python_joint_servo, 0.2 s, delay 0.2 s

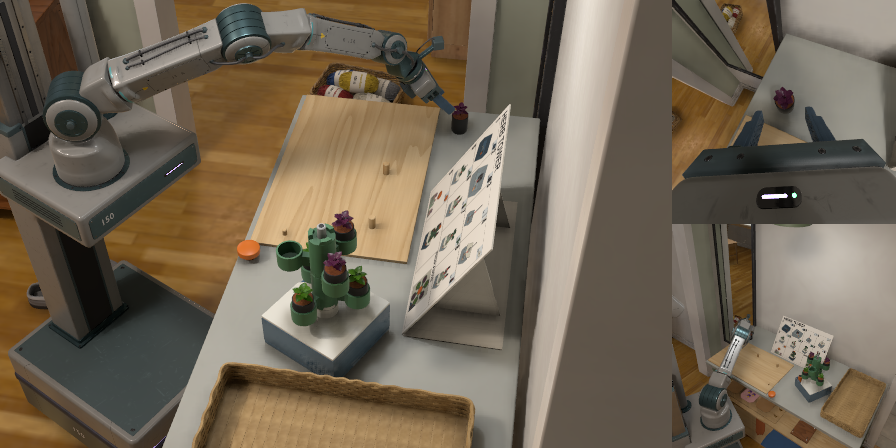R joints -41 65 26 59 -47 25 29, 544 654 100, 38 51 -78, 80 -60 0, 60. Torso joints 505. Camera 1448 -886 1399, -45 56 -69, 80 60 -3
arm.servo_j([-0.722, 1.126, 0.462, 1.027, -0.826, 0.439, 0.508])
arm.gripper.move(0.060)
torso.move(0.505)

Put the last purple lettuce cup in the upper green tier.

arm.servo_j([-0.735, 1.209, 0.482, 0.912, -0.817, 0.467, 0.459])
